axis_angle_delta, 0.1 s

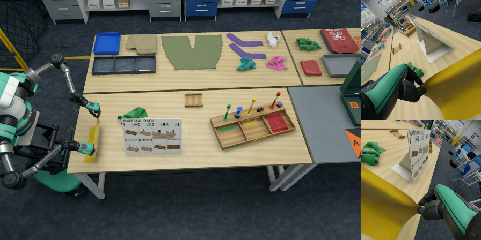R 533 -224 171, 0 10 -100, 100 1 0, 0, tips 12 42 124, 17 50 125, 7 45 63, -10 43 56, -22 42 51. L 533 56 177, -1 -11 -99, -100 0 1, 0, tips 17 -39 123, 17 -51 124, 7 -45 63, -10 -43 56, -22 -42 51. Base. Camera 1101 -983 1725, 3 53 -84, 100 -4 0

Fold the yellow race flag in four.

right position: 1.7 -0.1 -1.8; rotation: -0.10 -0.93 -0.36 0.3; thumb: 0.8 3.7 -2.1; index: 0.7 -3.6 -2.3; middle: 0.0 0.0 0.1; ring: 0.0 0.0 0.0; little: 0.0 0.0 0.0
left position: 1.8 0.0 -1.8; rotation: -0.31 -0.92 0.24 0.3; gripper: 0.0; thumb: 0.3 -3.3 -1.8; index: 0.6 3.0 -1.9; middle: 0.0 0.0 0.0; ring: 0.0 0.0 0.0; little: 0.1 0.1 0.1
base: 0.0 0.0 0.0
